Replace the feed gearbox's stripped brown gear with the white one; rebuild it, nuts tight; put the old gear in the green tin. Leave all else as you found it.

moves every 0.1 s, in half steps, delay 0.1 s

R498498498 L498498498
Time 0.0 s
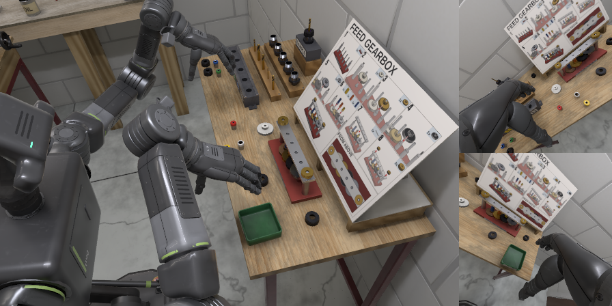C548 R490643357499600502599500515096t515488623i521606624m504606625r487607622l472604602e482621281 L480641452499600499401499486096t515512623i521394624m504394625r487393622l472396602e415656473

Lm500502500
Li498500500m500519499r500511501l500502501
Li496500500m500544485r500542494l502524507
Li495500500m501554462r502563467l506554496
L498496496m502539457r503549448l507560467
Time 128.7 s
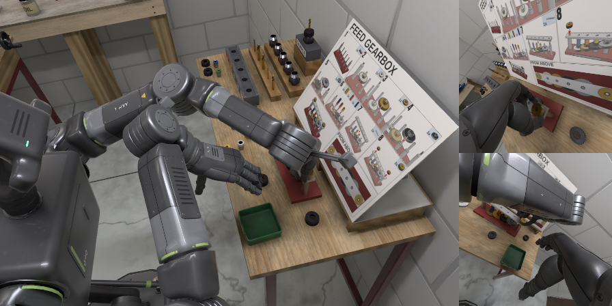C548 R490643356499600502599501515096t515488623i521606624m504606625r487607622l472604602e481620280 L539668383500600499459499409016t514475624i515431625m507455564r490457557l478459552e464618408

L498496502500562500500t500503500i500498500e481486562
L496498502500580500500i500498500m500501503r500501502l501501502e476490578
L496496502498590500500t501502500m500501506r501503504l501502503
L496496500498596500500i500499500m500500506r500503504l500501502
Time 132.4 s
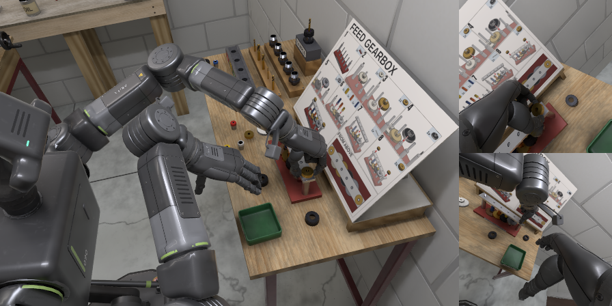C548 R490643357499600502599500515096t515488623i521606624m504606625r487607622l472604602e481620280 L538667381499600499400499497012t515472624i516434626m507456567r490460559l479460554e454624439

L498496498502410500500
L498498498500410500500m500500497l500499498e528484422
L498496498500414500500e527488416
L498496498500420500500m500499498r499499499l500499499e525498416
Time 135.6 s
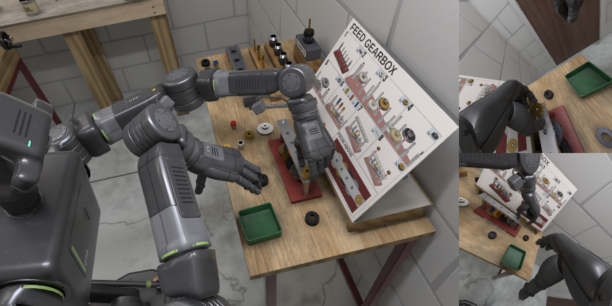C548 R490643357499600502599500515096t515488623i521606624m504606625r487607622l472604602e482620281 L535667381499600501467499595022t515479624i515427626m507456574r490460566l478460559e461637432

L498498498500532500500
L496496500502518500500
hold
hold
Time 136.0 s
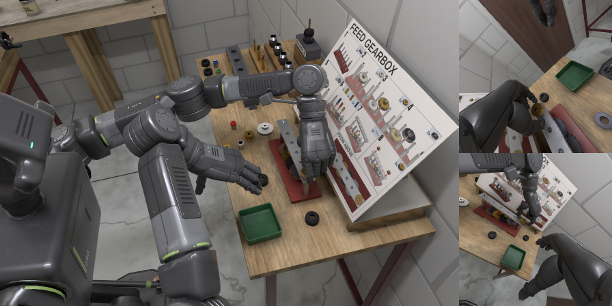C548 R490643357499600502599501515096t515488623i521606624m504606625r487607622l472604602e482620281 L535667381499600501495499600022t515479624i515427626m507456574r490460566l478460559e465636422

hold
L498498498
hold
hold
hold
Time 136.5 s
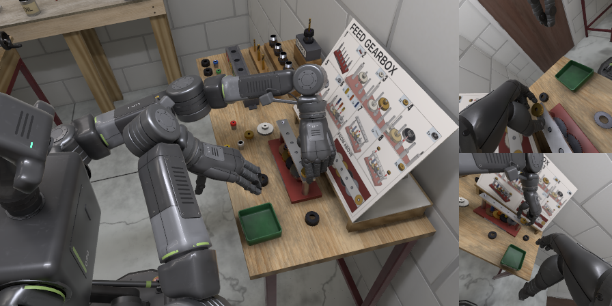C548 R490643357499600502599500515096t515488623i521606624m504606625r487607622l472604602e482620281 L535667381499600501495499600022t515479624i515427626m507456574r490460566l478460559e465636422

Lt500497500i500505500
L498498500500498500500t500496500i500506500
L498498500500492500500t500496500i500506500
L496498500500484500500t500497500i500506500
L496498500500470498500t500497500i500501499
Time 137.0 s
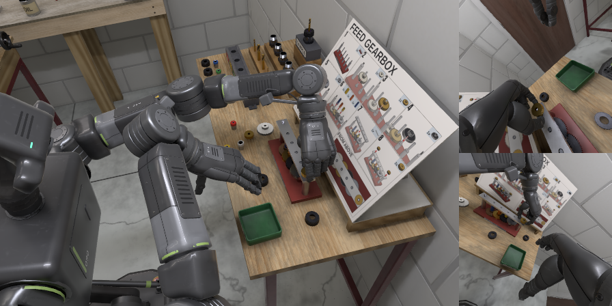C548 R490643357499600502599500515096t515488623i521606624m504606625r487607622l472604602e482620281 L535667381499600501493499600017t515476624i515432626m507456574r490460566l478460559e465636422

L498498500500456498500t500497500i500501499
L498498500500440500500t500501500i500503499
L498498500498426500500t501496499i501510498m500500499r500500499e467486561
L498498500500416498500t502491498i502514497m500500497r500500497l501500498
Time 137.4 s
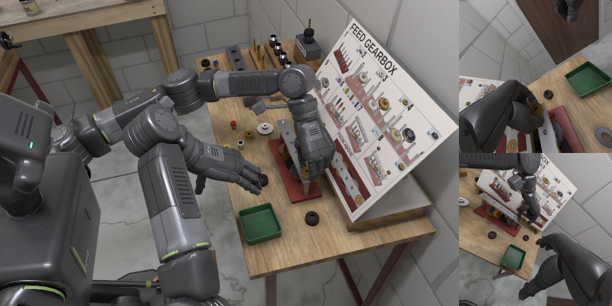C548 R490643357499600502599500515096t515488623i521606624m504606625r487607622l472604602e482620281 L535667381499600501462498592015t514474624i515432625m507456574r490460566l478460559e460637433

L498496500500412498500t501487497i502517496
L498498500500412500500m500500497r500500497l501500497
L498498502500410500500t502488497m500500497r500500497e488454501
L498498502500410500500m500500497r500500497l500500498e497448482
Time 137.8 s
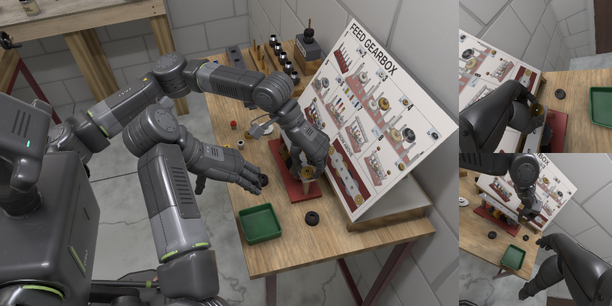C548 R490643357499600502599500515096t515488623i521606624m504606625r487607622l472604602e482620280 L537667380498600500415499552012t514472624i515434626m507456571r490460563l479460557e454630442

L498498500500410500500m500500497r500500497l500500498
L498496500502408500500m500500497r500499497l500499498
L498498500502410500500
L498498500502410500500m500500497r500499498l500499498e524472426
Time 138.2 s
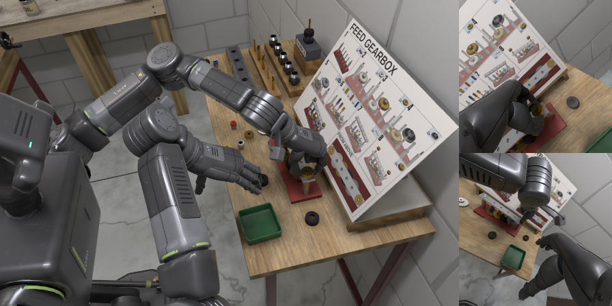C548 R490643357499600502599500515096t515488623i521606624m504606625r487607622l472604602e482620281 L538667381499600498401499489012t515472624i515435626m507456567r490460559l479460554e455621436

L496498500502410500500
L496498500502412500500
L496498498500420502500m500499498r500499499l500499498
L496496498500434502500
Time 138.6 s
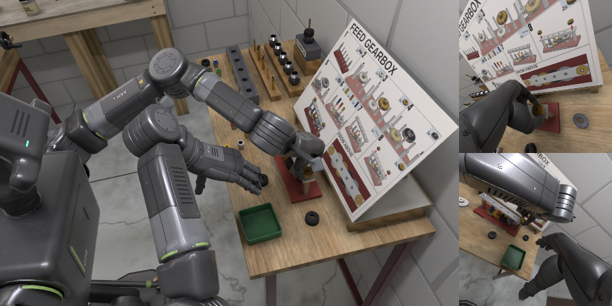C548 R490643356499600502599500515096t515488623i521606624m504606625r487607622l472604602e481620280 L539667382500600499428499430013t515473624i515435626m507456564r490459557l478459552e460617420

L496496498500448500500
L496498498502464500500t500487497r499499499
L496498498502478500500
L496498498500490500500e501498484
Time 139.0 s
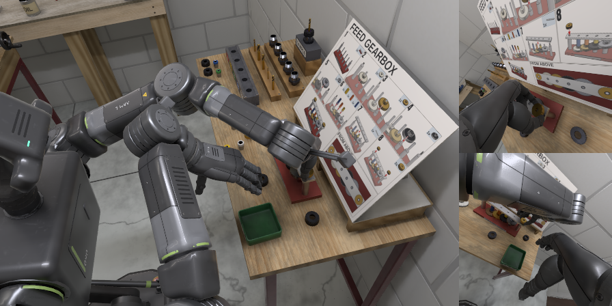C548 R490643357499600502599501515096t515488623i521606624m504606625r487607622l472604602e481620281 L539667383500600499460499409013t515473624i515435626m507455562r490458556l478458551e464619408

hold
hold
hold
L498498500500500500500
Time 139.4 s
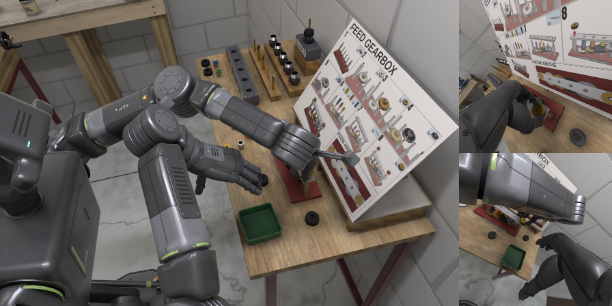C548 R490643356499600502599500515096t515488623i521606624m504606625r487607622l472604602e481620280 L539667383501600499466499406013t515473624i515435626m507455562r490458556l478458551e464619406

hold
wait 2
L498498500500500500500
hold
hold
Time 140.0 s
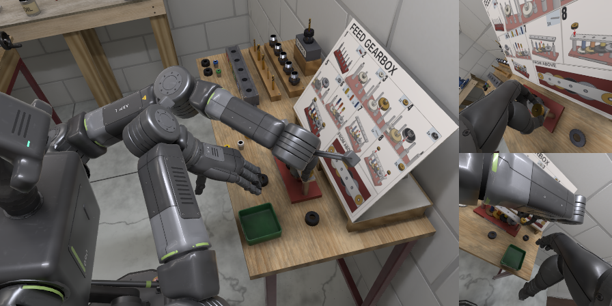C548 R490643356499600502599500515096t515488623i521606624m504606625r487607622l472604602e481620280 L539667383501600499467500406013t515473624i515435626m507455562r490458556l478458551e464619406

hold
L496498500500502500500t501491498i502510497
L496498498498506500500t500497499i500503499
L498498498498510500500t500501500i500499500
L498498500500518500500t500502500i500499500
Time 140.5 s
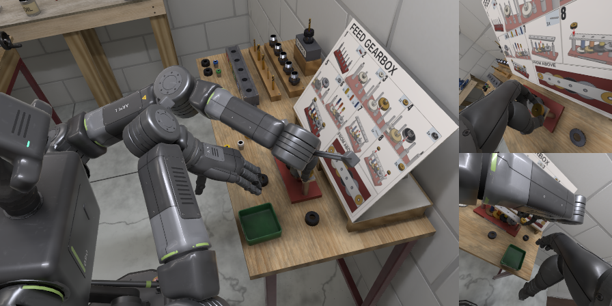C548 R490643356499600502599500515096t515488623i521606624m504606625r487607622l472604602e481620280 L539667383500600499466500406013t515473624i515435626m507455562r490458556l478458551e464619407

L496498500500536500500t500502500i500499500
L498496500500554500500t500503500i500498500
L498496502500572500500t500505500i500494500m500501502r500501502l500501501e480492572
L496498502500586500500t500503500m500501507r500501504l500502504e474496582
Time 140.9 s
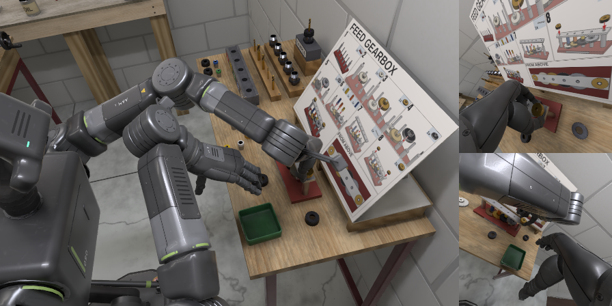C548 R490643356499600502599500515096t515488623i521606624m504606625r487607622l472604602e481620280 L539667382500600499443499418018t515476624i515432626m507455562r490458556l478458551e462618414

L496498500498594500500i500497499m499501508l501503504e473508586
L498498500498596500500m499501507r500501506l501501505e472518582
L498496500498596498500i500501500m500500505
L498498498498598498500m500500502r500501505l500500503
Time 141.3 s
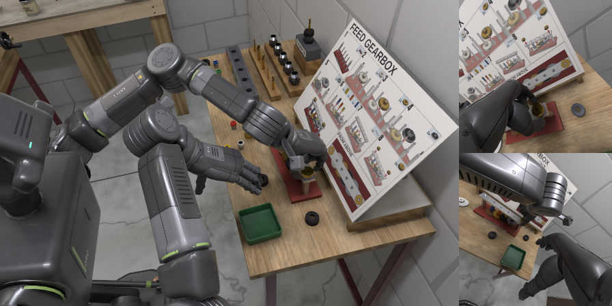C548 R490643357499600502599501515096t515488623i521606624m504606625r487607622l472604602e482620281 L538667381499600499407498463022t514479624i515427625m506456570r490459560l478461554e456618432

L498500500498594500500m500500502r500500502
L500498502498590500500r500500502l500500502
L500498500500590500500
L500498498500590500500e517540487
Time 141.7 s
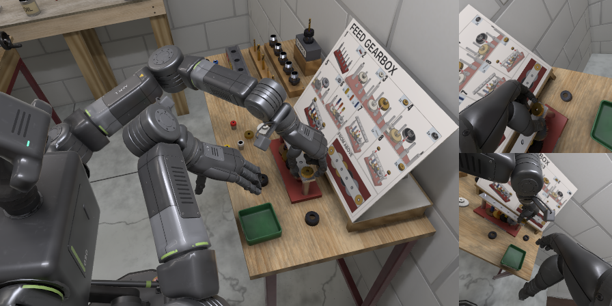C548 R490643357499600502599500515096t515488623i521606624m504606625r487607622l472604602e482620280 L537667380498600500408498540022t514479624i515427626m506457574r490460565l478461558e453628441

L498498498498592500500e526534468
L498498498498592498500
L498500498500584498500
L498498498500572500500
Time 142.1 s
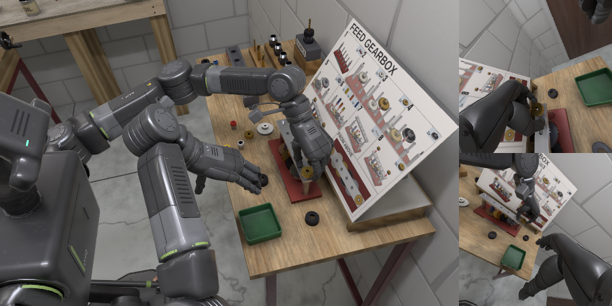C548 R490643357499600502599500515096t515488623i521606624m504606625r487607622l472604602e481620280 L535667381499600500453499588022t514479624i515427626m506457574r490460566l478461559e459635436

L496498498500554500500
L496498498502534500500
L496496500502518500500
hold
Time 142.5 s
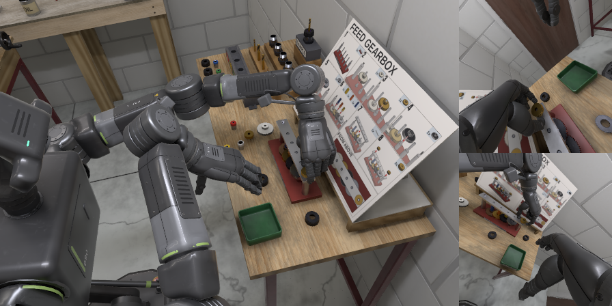C548 R490643357499600502599501515096t515488623i521606624m504606625r487607622l472604602e481620280 L535667381499600500492500600022t514479624i515427626m506457574r490460566l478461559e465636423

L498498500
hold
hold
Li500501500
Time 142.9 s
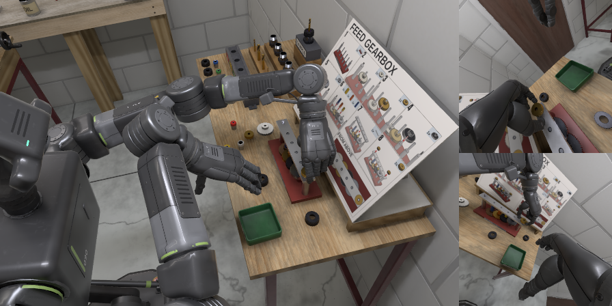C548 R490643357499600502599500515096t515488623i521606624m504606625r487607622l472604602e481620280 L535667381499600501495499600022t514479624i515427626m506457574r490460566l478461559e465636421

Lt500495500i500506500
L496498498500498498500
L496498498500492498500i500506500
L498498500500484500500t500496500i500506500
L498496500500470500500i500501499
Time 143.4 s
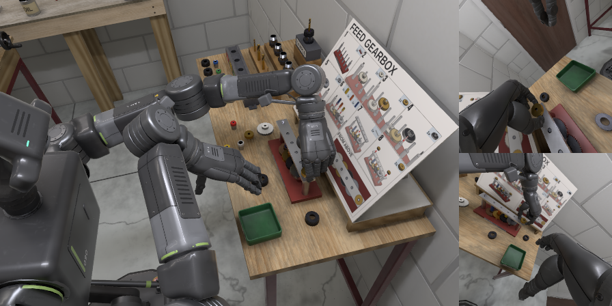C548 R490643357499600502599500515096t515488623i521606624m504606625r487607622l472604602e481620280 L535667381499600501491499600015t514474624i515433626m506457574r490460566l478461559e465636423

L498498500500456500500t501500500i501504499e478498556
L496498500500438500500t501495499i501508498m500500499r500500499
L496496500500426500500t502490498i502514497m500500497r500500497l501500497
L498496502500416498500t502486496i502516495
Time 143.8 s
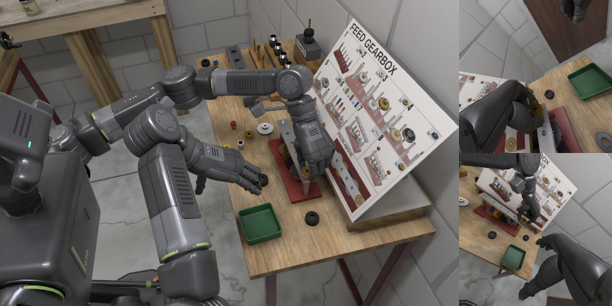C548 R490643357499600502599501515096t515488623i521606624m504606625r487607622l472604602e482620280 L535667380498600501455498590013t514473624i515434626m506457573r490460566l478461559e460636434

L498496502500412498500m500500497r500500497e469464539
L498496502500410500500m500500497r500500497l501500498e475452518
L498496502500410500500t502488497m500500497l500500498
L498496502500410498500m500500497r500500497l500500498
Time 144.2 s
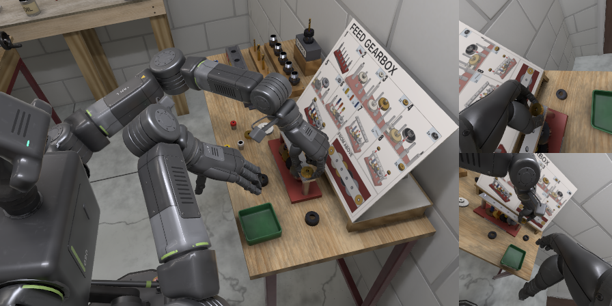C548 R490643357499600502599501515096t515488623i521606624m504606625r487607622l472604602e481620280 L536667380498600500415499552012t515472624i515434625m506457570r490460562l479461556e454628442

L498496502500410500500m500500497l500500498
L498496502502408500500m500500497r500499497l500499498e514458447
L498496500502408500500e521464434
L498496500502408500500i502516496m500499498r500499498l500499498e524474426
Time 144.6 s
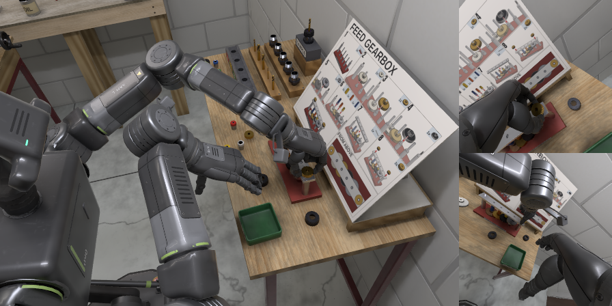C548 R490643357499600502599500515096t515488623i521606624m504606625r487607622l472604602e481620280 L538667381499600498402499481012t516472624i515434625m507457565r490460558l479460553e454620436

L498496502502410500500e528484418
L498496500502414500500e527490414
L496498500502420502500t500487496m500499499r500499499l500499499
L496496500502432502500
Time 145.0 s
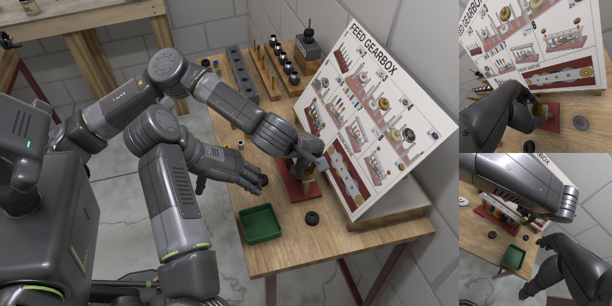C548 R490642356499600502599500515096t515488623i521606624m504606625r487607622l472604602e482620281 L539667382500600498433499426013t516473624i515435626m507456564r490459557l478459551e460616420

L496498500502446500500
L498498500500462500500i502514496r500498499
L496498500500478500500
L496498500500490500500
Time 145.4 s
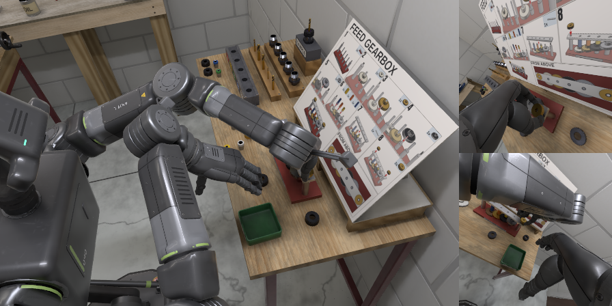C548 R490643356499600502599501515096t515488623i521606624m504606625r487607622l472604602e481620280 L539667383500600499464499407013t515473624i516436626m507455563r490457556l478458551e464618408

hold
hold
Lt501489498i501511497
L496498500500504500500t500496499i500504499
L496496500500510500500t500501500i500499500
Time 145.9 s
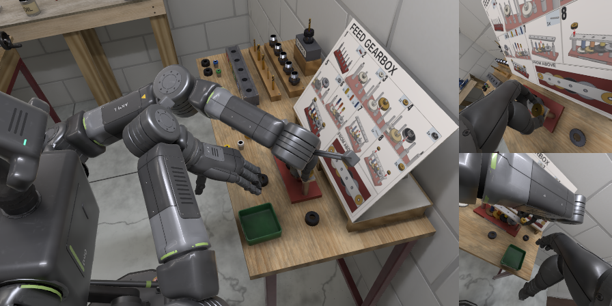C548 R490643356499600502599500515096t515488623i521606624m504606625r487607622l472604602e481620280 L539667383500600499466499406014t515474624i516435626m507455563r490457556l478458551e464618406

L496496500500518500500t500501500i500499500
L498498500500536500500t499502500i500499500
L498498500500554500500t499503500i500498500e486486549
L498496500498572500500t500505500i500494500m500501502r500501501l500501501e479486568
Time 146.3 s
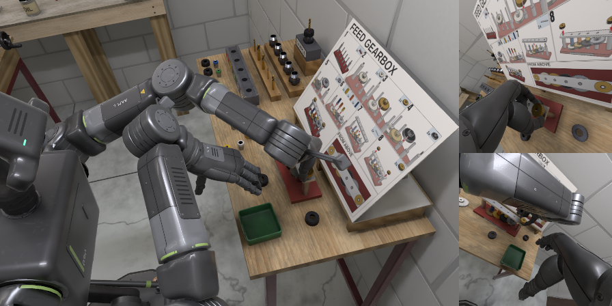C548 R490643356499600502599500515096t515488623i521606624m504606625r487607622l472604602e481620280 L539667383500600499452499412016t515475624i516433626m507455563r490457556l478458551e463617411

L498496500498586500500t500503500m500501505r500501502e476498582
L498496500498594500500m500502507r500502506l500501504e473508586
L496498500500598498500m500501507r500501504l501503505
L496500500500598498500i500500499m500500505r500501506l501501506
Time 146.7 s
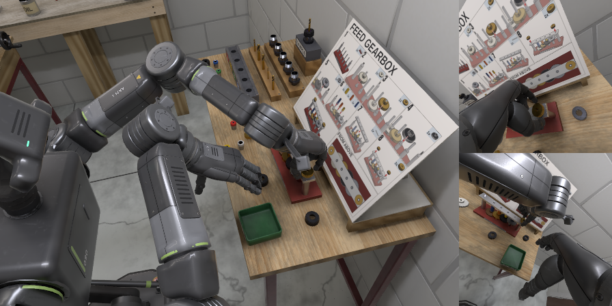C548 R490643357499600502599500515096t515488623i521606624m504606625r487607622l472604602e481620280 L538667381499600499407498463022t514479624i515427626m507457569r490459560l478460553e457616427

L498496500498598500500m500499503r500501505
L498496500498594500500m500500502r500501503l500499503e489540543
L500498500498592500500r500500502l500500502
L498496498498590498500
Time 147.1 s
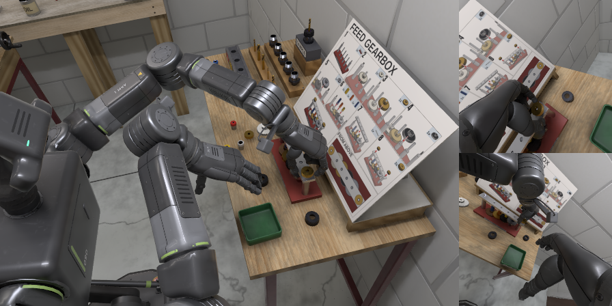C548 R490643357499600502599500515096t515488623i521606624m504606625r487607622l472604602e481620280 L537667381498600500405498532022t514479624i516427625m507457574r490460565l479460559e453624440

L498502498498588500500e523566492
L500498500500590500500e532558469
L500500500500594500500e538540445
L498494498500586498500e537514431
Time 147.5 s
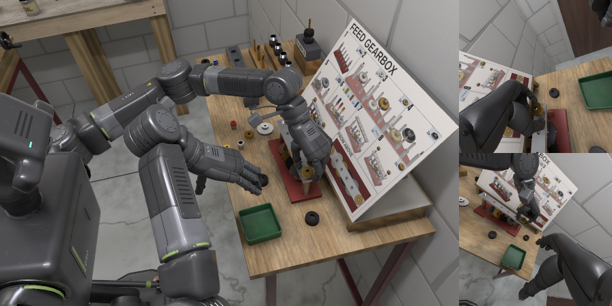C548 R490643357499600502599501515096t515488623i521606624m504606625r487607622l472604602e482621281 L536667381498600501445499584022t514479624i516427625m507457574r490459566l479461560e457635439

L494498496500572500500e534502423
L496498496500552500500
L498498498500534498500t501500500
L498498500502518500500
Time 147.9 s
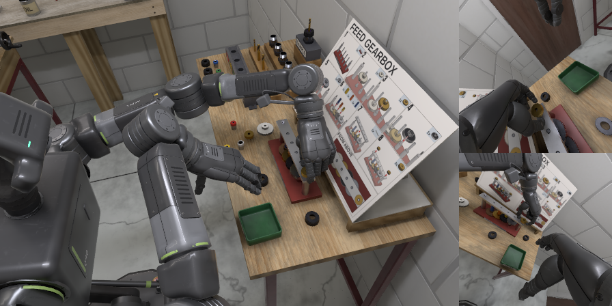C548 R490643357499600502599500515096t515488623i521606624m504606625r487607622l472604602e482620281 L534667381499600500486500599022t514479624i516427625m507457574r490459566l479461560e464637425

hold
hold
hold
Lt500497500i500502500
L498498498500498498500t500496500i500503500
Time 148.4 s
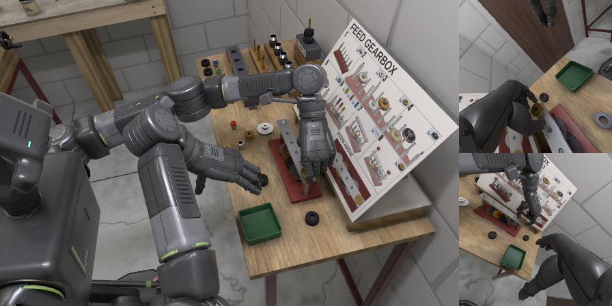C548 R490643357499600502599500515096t515488623i521606624m504606625r487607622l472604602e482620281 L534667381499600501495499600022t515479624i516427625m507457574r490459566l479461560e465636421

L498498498500492498500t500496500
L498498500500484500500t500497500i500503500
L498498500500470500500t500497500i500503500
L496498500500456500500t499497500i499503500
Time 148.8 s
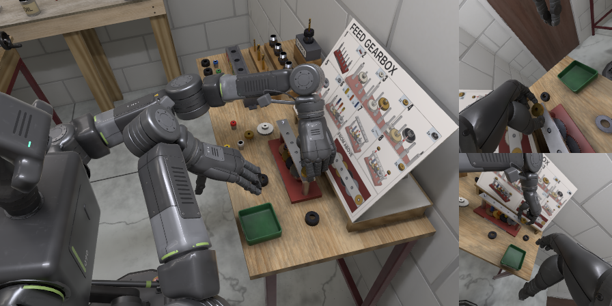C548 R490643357499600502599501515096t515488623i521606624m504606625r487607622l472604602e482620281 L535667381499600501486499599016t515475624i516431625m507457574r490459566l479461560e464636424

L496498500500440500500t499497500i499503500
L498498500500426500500t501499500i500501500e469488561
L498496498500418498500t501495499i501507499m500500499r500500499l500500499e468474553
L498496498500412498500t502489497i502511497m500500497r500500497l501500497e471464538
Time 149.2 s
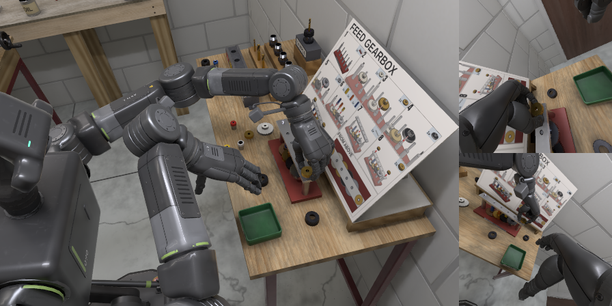C548 R490643357499600502599500515096t515488623i521606624m504606625r487607622l472604602e482620281 L536667381498600501442498581014t515473624i515431625m507457574r490459566l479461560e458636437

L498496498498410500500t501488497i501513497m500500497
L498496498498410500500t502487497i502514497m500500497r500500497l501500497
L498496498500410500500m500500497r500500497
L498496498500410500500i502513496m500500497l500500498
